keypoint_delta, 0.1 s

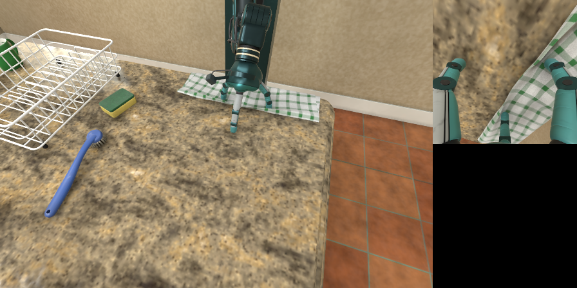R 61 482 509, -1 100 -3, 34 3 94, 148, tips 0 -84 153, 73 42 152, -74 43 152. Camera 498, -3 79 61, 100 4 0

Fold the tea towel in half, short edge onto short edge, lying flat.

R501503500503500510496500492t500500500i498498502m502499501
